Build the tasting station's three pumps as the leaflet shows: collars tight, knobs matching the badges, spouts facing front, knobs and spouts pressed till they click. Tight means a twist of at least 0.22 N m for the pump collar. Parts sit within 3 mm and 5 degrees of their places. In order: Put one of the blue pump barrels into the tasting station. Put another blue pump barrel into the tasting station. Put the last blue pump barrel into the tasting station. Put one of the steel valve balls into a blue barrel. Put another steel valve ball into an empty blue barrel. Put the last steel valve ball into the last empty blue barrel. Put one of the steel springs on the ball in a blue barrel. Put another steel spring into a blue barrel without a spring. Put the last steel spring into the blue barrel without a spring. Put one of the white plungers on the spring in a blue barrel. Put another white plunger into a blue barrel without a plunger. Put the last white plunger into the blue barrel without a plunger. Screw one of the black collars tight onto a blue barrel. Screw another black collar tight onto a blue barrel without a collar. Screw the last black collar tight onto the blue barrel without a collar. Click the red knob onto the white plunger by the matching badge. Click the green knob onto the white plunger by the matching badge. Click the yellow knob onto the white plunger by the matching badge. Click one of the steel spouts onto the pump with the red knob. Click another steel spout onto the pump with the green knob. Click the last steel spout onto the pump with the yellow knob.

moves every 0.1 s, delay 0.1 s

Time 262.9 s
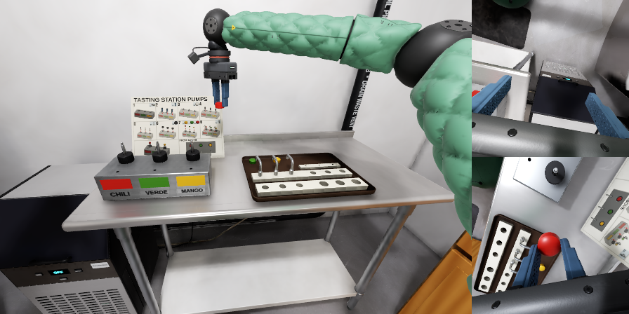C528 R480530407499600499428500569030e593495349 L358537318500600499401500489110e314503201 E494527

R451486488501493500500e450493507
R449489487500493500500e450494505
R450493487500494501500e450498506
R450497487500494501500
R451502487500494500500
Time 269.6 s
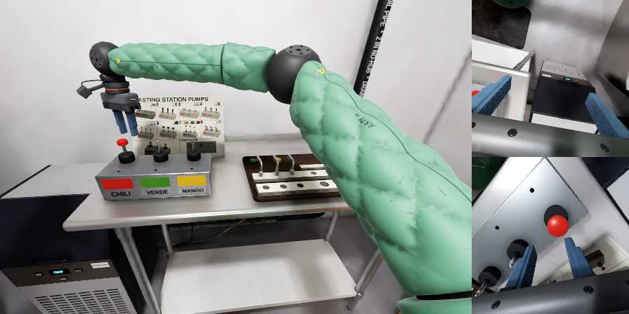C528 R408553393499600499409499541042e530504357 L359537318500600499401500489110e315503201 E494527

R543504513e529503506
R547506514
R549506515
R552509516
R552511516
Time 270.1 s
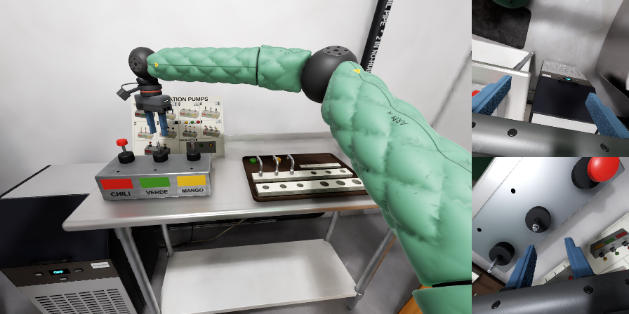C528 R431556401499600499409499541042e551505360 L359536317500600499401500489110e314503201 E494527

R550511516e534510503
R551512516e534509501
R551512515
R550514515
R550515516
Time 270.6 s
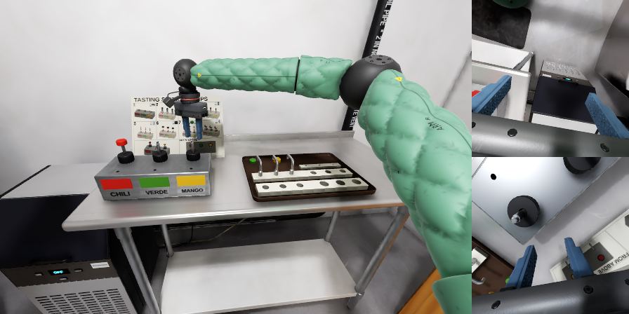C528 R459563410499600499409499542042e575509360 L359536317500600499401500489110e314503201 E494527

R549516516
R549517516e529512497
R548518516
R548519515
R545520514
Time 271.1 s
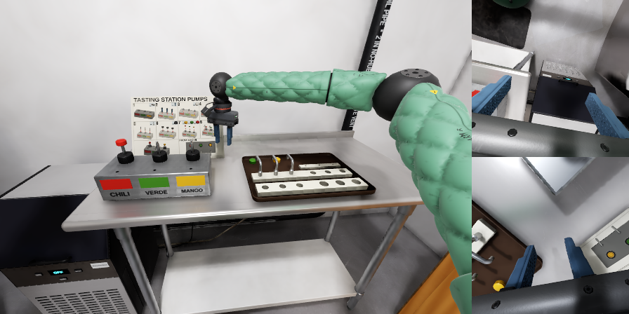C528 R485573420499600499409499541042e596516358 L358537317500600499401500489110e313504200 E494527

R543521514
R537520511
R532519509e513512498
R527517508
R522515506
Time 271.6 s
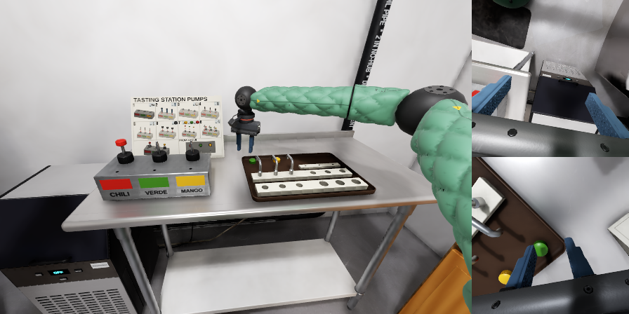C528 R506585427499600499409499541042e610524355 L358536317500600499401500489110e313504200 E494527

R516513504
R510508503
R506504502
hold
R502499499
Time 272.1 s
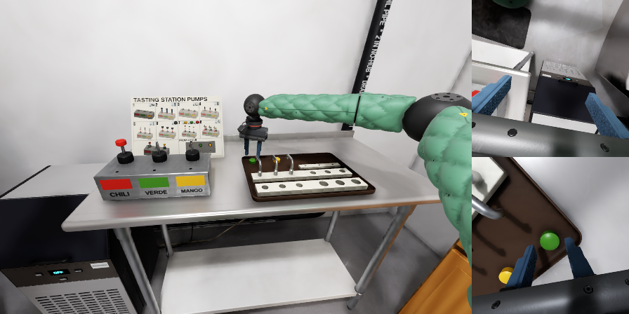C528 R514592430499600499409499542042e614527354 L358537317500600499401500489110e313504200 E494527

hold
hold
R501505499
R501511499
R501513499
R501512499
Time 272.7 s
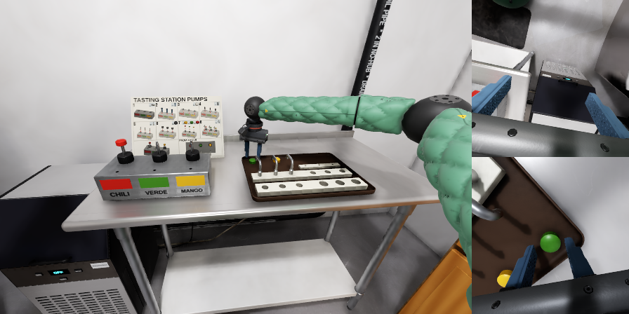C528 R514594430499600499409499542042e614529354 L358537317500600499401500489110e313504201 E494527

R501509499
R501505499
R501502499
hold
hold
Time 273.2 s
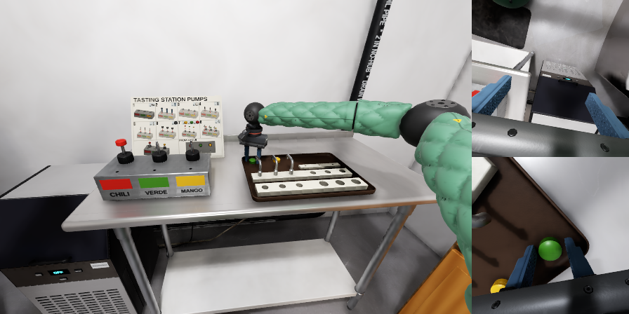C528 R514599430499600499409499542042e614531354 L358537317500600499401500489110e313504200 E494527

hold
R501499499500500500460
R501499499500500500460
R501498499501500500460
R501498499501500500469
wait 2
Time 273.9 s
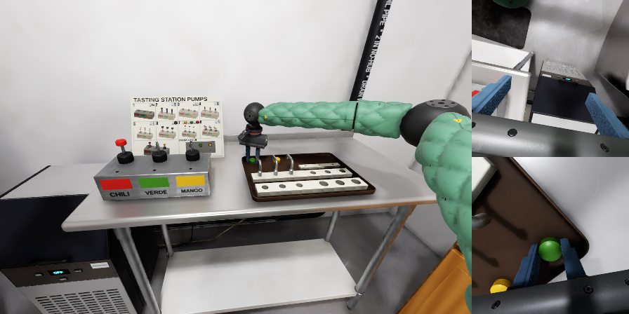C528 R514599430499600500409499542030e614531354 L358536317500600499401500489110e313504200 E494527

R501494499
R500485498e493494502
R496478496e491490502
R490478494
R484478491
R478478489
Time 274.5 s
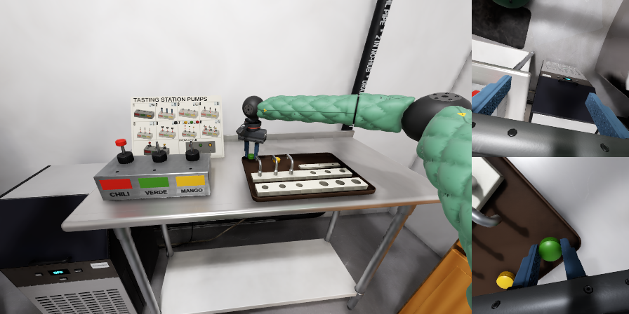C528 R512592429499600500409499542030e613527354 L358536317500600499401500489110e313504200 E494527

R472475487
R467473484
R462471481e471485507
R459470479e467483507
R459470480e466485507
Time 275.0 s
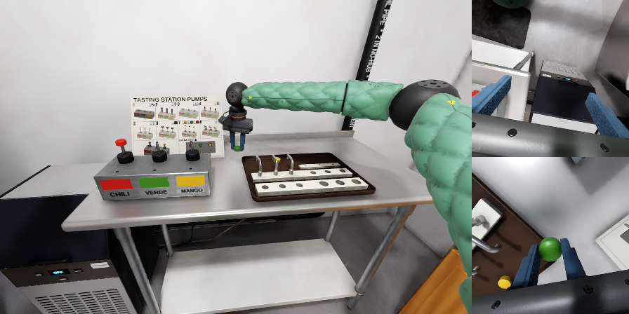C528 R495579421499600500409499541030e603519356 L358536317500600499401500489110e313504200 E494527

R459472481e464489508
R458472480e462488507
R458474480e462487505
R457474479e460486504
R457474478
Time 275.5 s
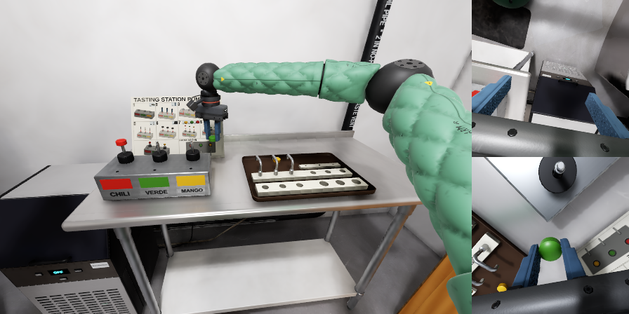C528 R471564411499600500409499542030e586510358 L358536317500600499401500489110e314503201 E494527

R456474478
R457478479
R458480480
R462483481e460493500
R468486484e464494499
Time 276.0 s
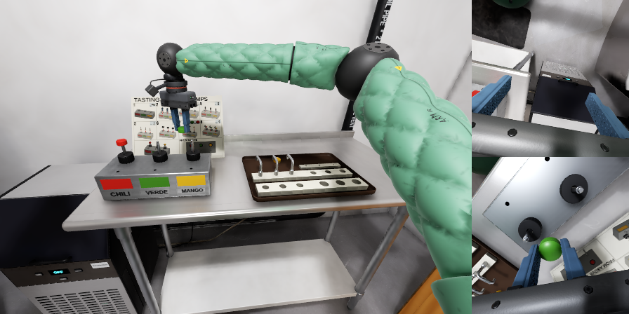C528 R447552400499600500409500542030e566503358 L358537318500600499401500489110e314503201 E494527

R473488486e468497499
R478491488e471500500
R483493491e476501500
R487495493
R492497495
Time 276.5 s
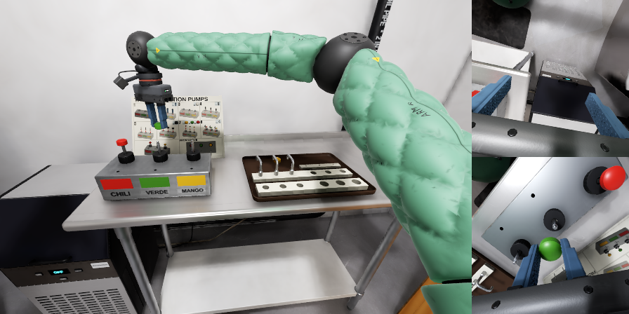C528 R432546393499600500409500541030e553499357 L359537318500600499401500489110e314503201 E494527

R496498497
hold
hold
hold
R501509498
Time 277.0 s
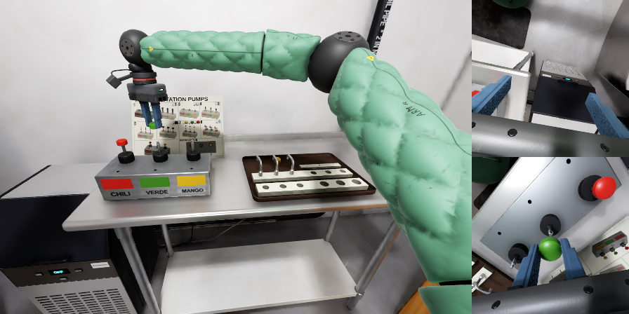C528 R429546392499600500409499542030e551499357 L359536318500600499401500489110e314503201 E494527

R501519498
R501523499
R501521500
R501517499
R501510499
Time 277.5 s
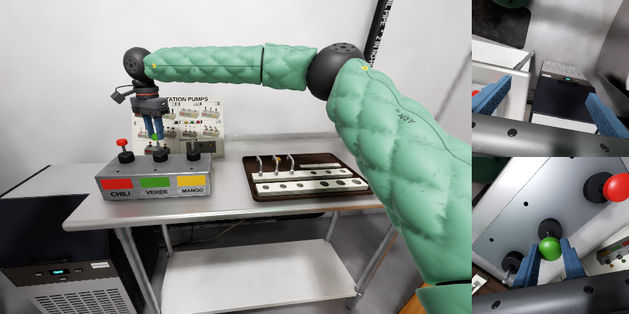C528 R429557392499600500409499541030e552503359 L359537318500600499401500489110e314503201 E494527

R501507499
R501506499
R502504499
hold
hold
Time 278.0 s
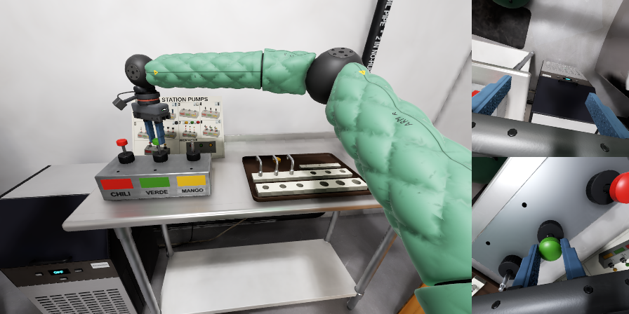C528 R429560392499600500409499542030e552505360 L359537318500600499401500489110e314503201 E494527

hold
R501499499
R501495499e492499499
R501492499
R502489498
R502492499
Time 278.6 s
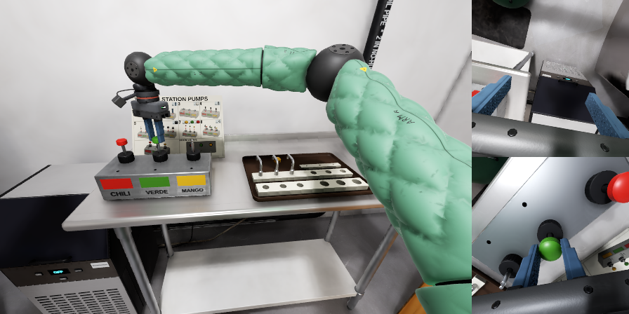C528 R429558392499600500409499541030e552504359 L359536318500600499401500489110e314503201 E494527

hold
R501498499
hold
R501499499
R501502499
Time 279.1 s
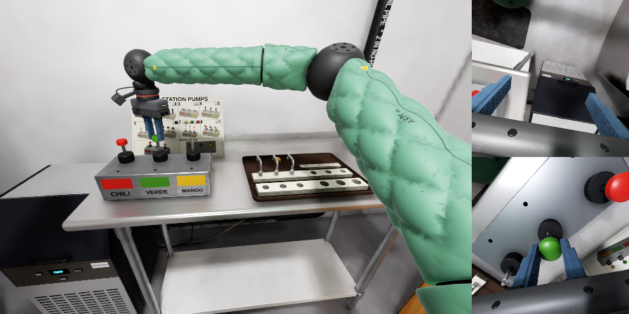C528 R429557392499600500409499542030e552503359 L359536318500600499401500489110e314503201 E494527

R502505499
R502505499
R501504499
hold
hold
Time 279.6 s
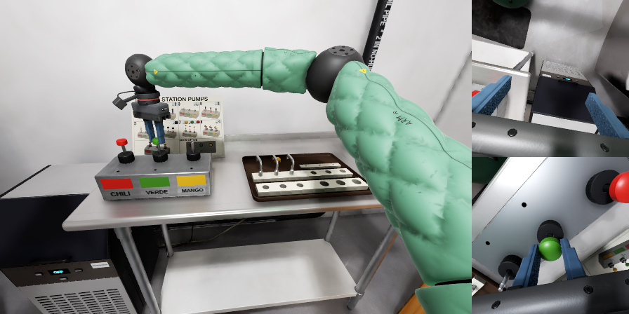C528 R429560392499600500409499542030e552504360 L359536318500600499401500489110e314503201 E494527

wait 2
R502500499500500500515
R502500499500500500512
hold
R501499499
R501492498
R501481498
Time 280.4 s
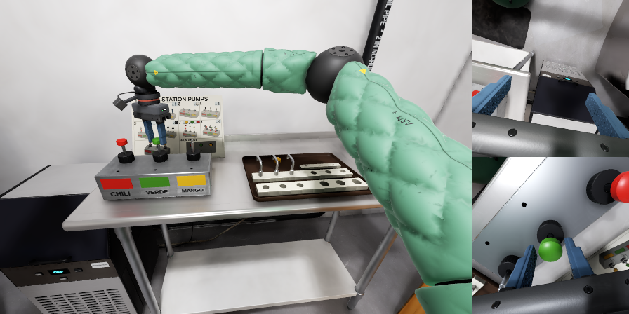C528 R429560392499600500409500542042e552504359 L359536318500600499401500489110e314503201 E494527

R504478500
R510484502
R516489504
R522493507
R529496509e517502501
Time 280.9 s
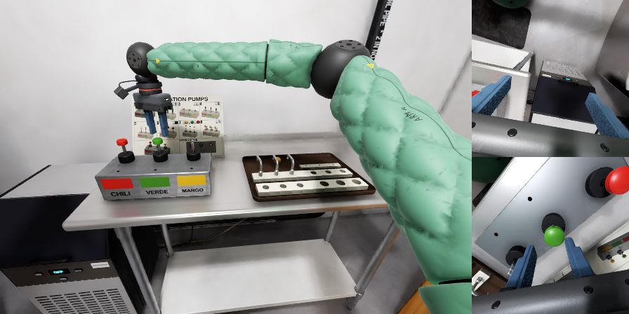C528 R433552393499600500409500542042e555502359 L359536318500600499401500489110e315503201 E494527

R536498511e522503501
R542499513e528506501
R547503515e532509501
R550506516e534511501
R551507518e534512500
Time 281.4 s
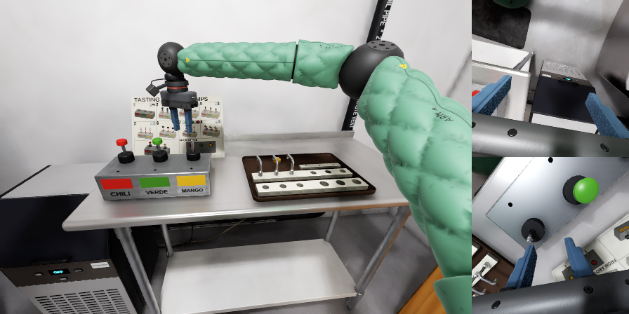C528 R453553400499600500409499541042e572503358 L359536318500600499401500489110e314503201 E494527

R551508518e534512498
R551509517e533513497
R551510516e532514497
R551511516e531514496
R552513517e531515495
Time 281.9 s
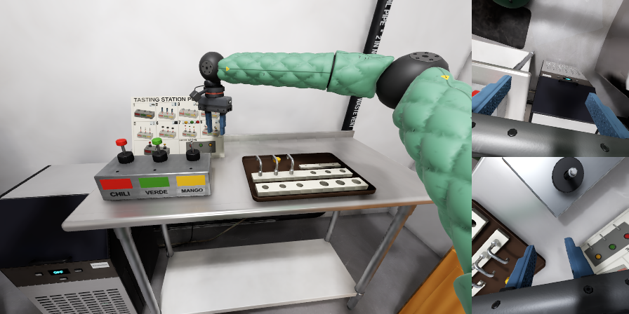C528 R480558410499600500409499541042e594508355 L358536317500600499401500489110e314503201 E494527

R550514516e528516495
R549515516e526516495
R549518517e525516495
R548519516e524517495
R548521515e523518494
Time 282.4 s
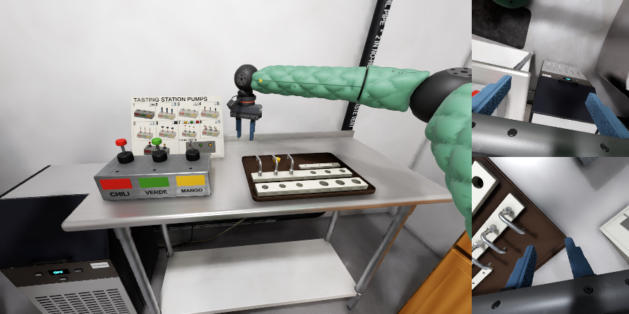C528 R507567420499600500409499541042e613515351 L358536318500600499401500489110e313504201 E494527

R547523515e521518494
R544523514e518517495
R537522512e514516497
R533523511e511516498
R527521509
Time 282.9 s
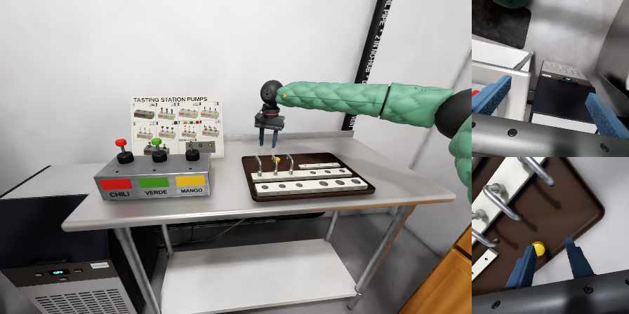C528 R532582429499600499409499542042e628525345 L358537318500600499401500489110e313504201 E494527

R522520506
R516517504
R511512503
R507507501
hold
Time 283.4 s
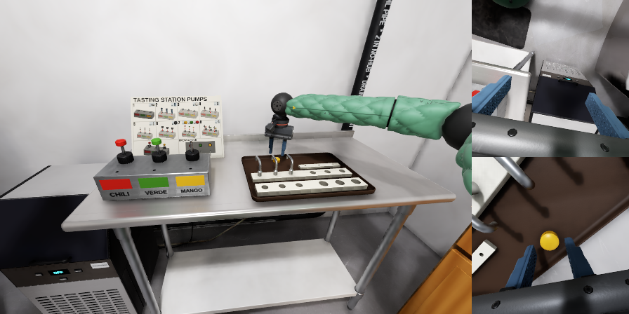C528 R541591433499600500409499542042e631530344 L358536318500600499401500489110e313504200 E494527

R502499499
hold
hold
R501505500
R500510500
R500513500
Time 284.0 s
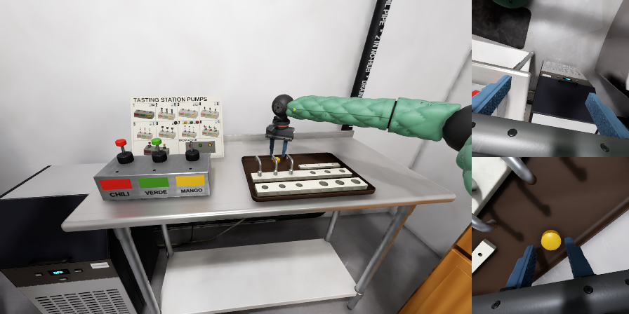C528 R542593433499600500409499542042e632531344 L358536318500600499401500489110e313504201 E494527

R501512499
R501509499
R501505499
R501502499
hold
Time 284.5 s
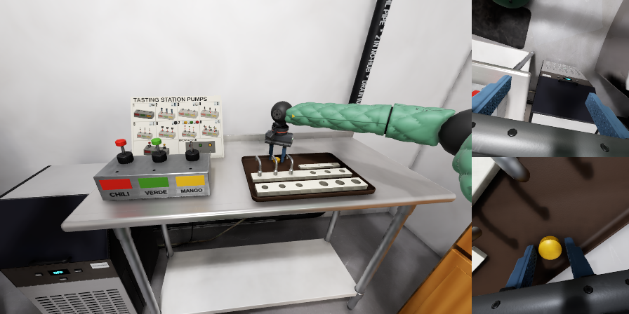C528 R542599433499600500409500542042e631533345 L358536317500600499401500489110e313504200 E494527

hold
R501499499500500500460
R501499499500500500460
R501499499500500500460
R501499499500500500490
R501494499500500501490e495497503
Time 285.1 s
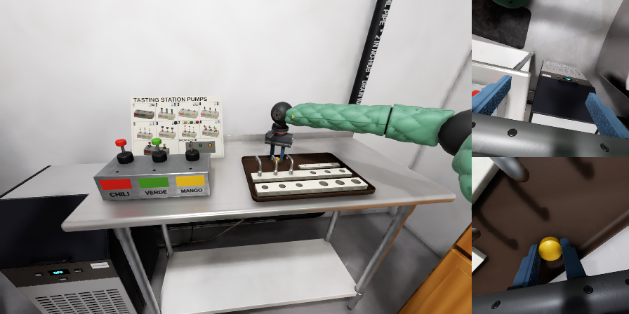C528 R542599433499600500409500542030e631534345 L358536318500600499401500489110e313504201 E494527

R500485498500500501490
R496479497
R491480495
R484481492
R478480489
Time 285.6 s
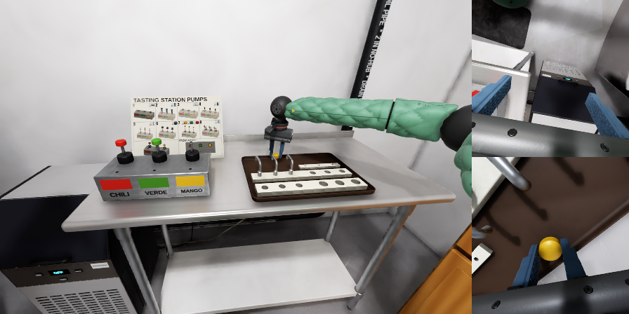C528 R539592432499600500409499542030e630529345 L358537317500600499401500489110e313504201 E494527

R473479486
R468477483
R463474481e476485510
R460473480e474483510
R458473479e472485511
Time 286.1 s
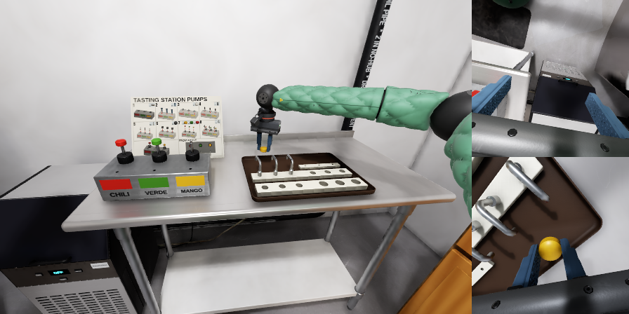C528 R523581424499600500409499542030e623523347 L358536317500600499401500489110e313504200 E494527

R457474479
R457474479
R458475480
R457475479e465485510
R458476479e464484509
